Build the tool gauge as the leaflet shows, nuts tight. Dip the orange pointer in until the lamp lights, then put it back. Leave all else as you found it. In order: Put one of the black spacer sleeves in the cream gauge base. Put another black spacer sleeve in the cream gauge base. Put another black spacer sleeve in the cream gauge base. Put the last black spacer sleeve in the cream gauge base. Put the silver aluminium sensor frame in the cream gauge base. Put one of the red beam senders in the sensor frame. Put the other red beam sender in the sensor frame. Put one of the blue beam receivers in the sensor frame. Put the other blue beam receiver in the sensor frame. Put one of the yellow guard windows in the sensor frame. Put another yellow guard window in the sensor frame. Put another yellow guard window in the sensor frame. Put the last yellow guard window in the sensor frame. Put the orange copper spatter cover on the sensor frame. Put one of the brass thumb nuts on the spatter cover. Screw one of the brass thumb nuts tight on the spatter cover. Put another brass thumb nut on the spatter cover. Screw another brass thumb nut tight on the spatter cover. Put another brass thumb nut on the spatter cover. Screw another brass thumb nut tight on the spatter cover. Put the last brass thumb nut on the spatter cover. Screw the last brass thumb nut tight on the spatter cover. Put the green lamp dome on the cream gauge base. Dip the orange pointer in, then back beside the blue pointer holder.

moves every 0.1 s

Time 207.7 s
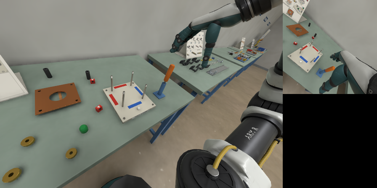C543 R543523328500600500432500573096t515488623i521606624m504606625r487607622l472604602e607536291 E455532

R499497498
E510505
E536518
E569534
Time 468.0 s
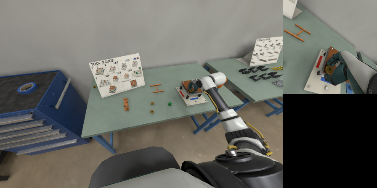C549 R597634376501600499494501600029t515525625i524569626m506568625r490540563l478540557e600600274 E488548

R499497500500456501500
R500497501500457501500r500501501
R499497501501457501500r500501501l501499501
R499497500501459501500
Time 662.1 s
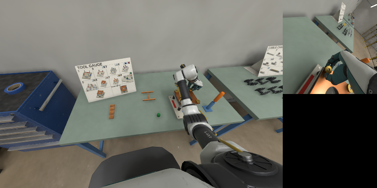C549 R598634380500600501599500514019t514528624i524562625m506562625r490541556l478541551e561609299 E488548

R497497499499542499500r500502500l500501500
R497497499499522499500
hold
hold
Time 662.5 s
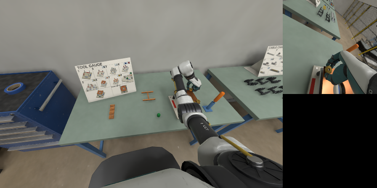C549 R598634380501600500597499477019t514528624i524562625m506562625r490543556l478542551e556601307 E488548

R497497499500497501500t504514497i498492498m500492497r500500499
R497497499500491501500t501505499i499497499m500497499r500500499
R498498500500475500500t500499500i500501500m500501500r500499500
R498498500499458500500t499497500i500502500m500503500r500500501
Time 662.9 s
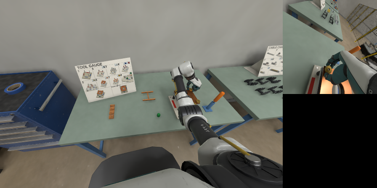C549 R597634380500600500600500491022t515527624i524564626m506564625r490542556l478542551e557605304 E488548

R498498499499446500500t499496500i500502500m500503500
R499498499500442500500
R499498499500440500500t500500499m500500499
R499497498500441500500t500501500i500502500m500501500
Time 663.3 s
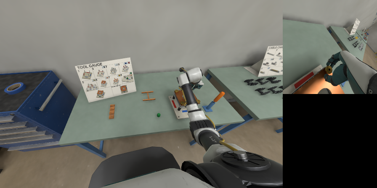C549 R597634380501600500576500565027t514524624i524566626m506567625r490542557l478542551e573613288 E488548

R499498498500441501500m500501500r500499501l500499501
R499498498500441501500r500498503l501498503
R499497499500446501500t501500500m501501500r500498507l501498506
R499497499500451501500l500499504
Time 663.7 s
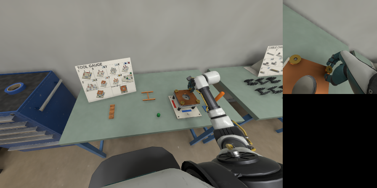C549 R597634380501600499505501600028t514525624i524568626m506568625r490540560l479540554e593605278 E488548

R500498500500454501500r500500504
R501498500500456501500r500500502l500500502
R501498500500457501500r500500502
R500497500500459501500
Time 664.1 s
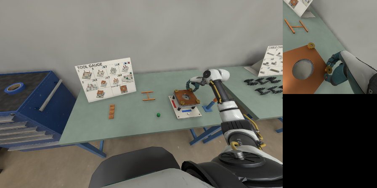C549 R597634380501600499452501588028t515525624i524568626m507568625r490540565l478540557e596597284 E488548

R499497499500461501500l501500501
R499498499500464500500
R499498499500468500500
R498498498500479500500l500499501
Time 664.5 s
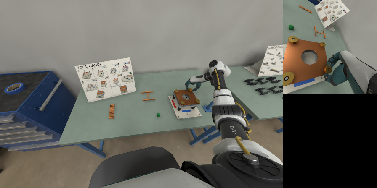C549 R597634380500600500412500547028t515525624i524568626m507568625r490540566l479540559e587589299 E488548

hold
hold
Rt500501500
hold
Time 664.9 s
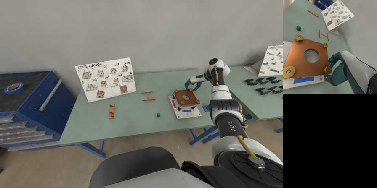C549 R597634380500600500408500540028t515525624i524568626m507568625r490540566l479539560e586587302 E488548

Rt500504500i500493499m500495500
R498497499500501500500
R498497499500502500500t500499500m500495500
Ri499500500m500495500
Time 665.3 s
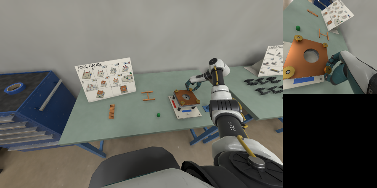C549 R597634380500600500409500541023t515525624i524563625m507564625r490540566l479539560e586588302 E488548

R499498498501502499500i499501500m500495500
R499498497501503499500t500505499i499498500m500499499
R500498497500511500500t500513497i499494498m499496497r500500498l500501498
R501498498500524500500t501519495i499491497m499493496r500500497l501500497
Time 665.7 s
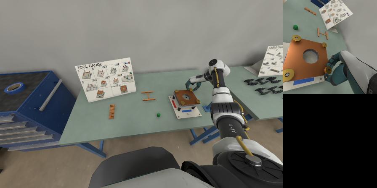C549 R597634380501600500412501547022t515526624i523563625m506562625r490540565l479539559e588590298 E488548

R500498498500535500500t502514497i499494498m500494497r500500497l501501497
R499497498501539500500t502515497i499492498m500493498r500500497l501501497
R498497498501541500500t502516496i498491498m500492497r500500497
R498498498501543500500t503518495i498489497m499490496r500500497l500500498
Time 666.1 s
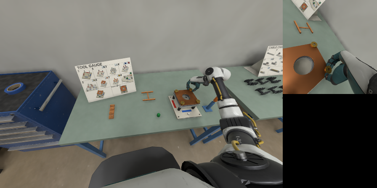C549 R597634380501600500447501585020t514528624i524563625m506563625r490540561l479540555e596597283 E488548

R498498498501544501500r500500497l500500498
R498498499501545501500l500500498
R498498499500547500500r500501497l500501498
R498498499500552500500
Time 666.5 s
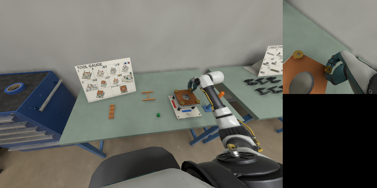C549 R597634380500600500507500600019t514528624i524563626m505562625r490540558l479540553e593605277 E488548

R498498499500557499500
R498498499500560499500t505517495r499501499l500501499
R498498499500560499500
R498498499500560500500
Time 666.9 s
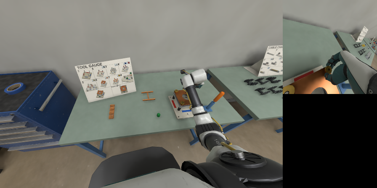C549 R597634380500600501577500564019t515528624i524563626m505562625r490542556l478542551e573613287 E488548

R498497499499559500500r500502499
R497497499499556499500
R497497500499552499500
R497497499500536499500
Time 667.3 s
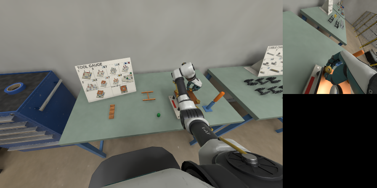C549 R598634380500600500600500491019t515528624i524562626m505562625r490543556l478542551e558605304 E488548

hold
R497497499499504500500
hold
hold
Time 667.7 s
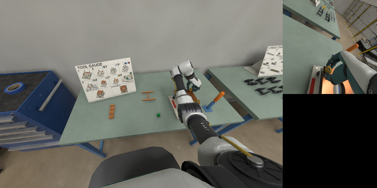C549 R597634380501600500597499476019t515528624i524563626m505562625r490543556l478542551e556601308 E488548

hold
R497496500500497500500t501511497i499493498m500495498
R497496500500491500500t500502500i500499500m500499500
R498496500500474500500t500498500i500502500m500502500
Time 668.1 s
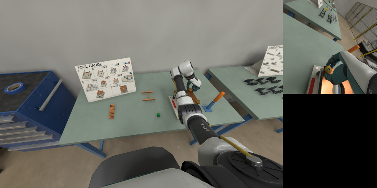C549 R597634380501600500598499481021t515528624i524564626m505563626r490543556l478542551e556602306 E488548

R498496500500457500500t500496500i500503500m500503500
R499497499500446500500m500502499
R499497498500442500500
R499498498500441500500t500501500
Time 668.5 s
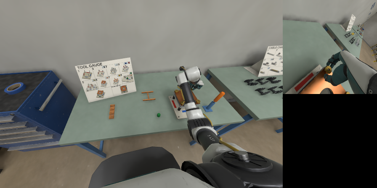C549 R598634380501600500583499556027t515524624i524567626m505566625r490543556l478542551e568613292 E488548

R499498499500441500500
R498498499499441500500i500502500m500501500
R498498499499441501500m500502500r500498504l500498502
R499498499500444501500m501502500l501498503
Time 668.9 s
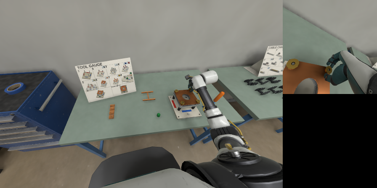C549 R597634380501600499514501599028t515525624i524568626m505567625r490542558l478541552e589608279 E488548

R500497499500451501500r500499504l501498503
R500498499500455501500r500500504l501499505
R500498500500456501500i500500499r500500504
R501498500500456501500l500500503
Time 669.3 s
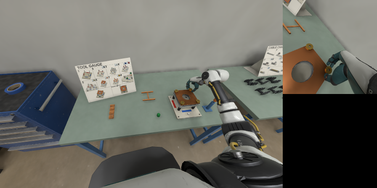C549 R597634380502600500459501591028t515525624i524568626m506568625r490541563l479539557e597598281 E488548

R500497500500459501500r500500502l500500502
R499498499500462501500r500500502l500500502
R499498499500465500500
R499498499500468500500r500499501
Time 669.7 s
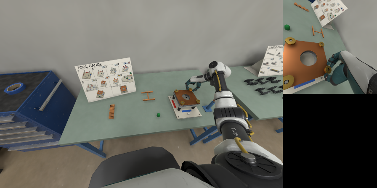C549 R597634380500600500414500552028t515525624i524569625m506568625r490541565l479539559e590592295 E488548

R498497498500479500500
hold
hold
hold
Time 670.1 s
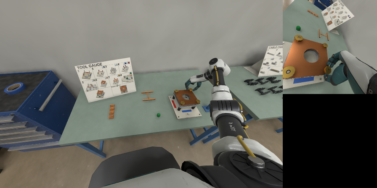C549 R597634380500600500408500540029t515525624i524569625m506568625r490540566l479539560e586588301 E488548

R499498498
Rt500505500i500496500m500496500
R498499499
R498500499499501500500t500499500i500496500m500496500
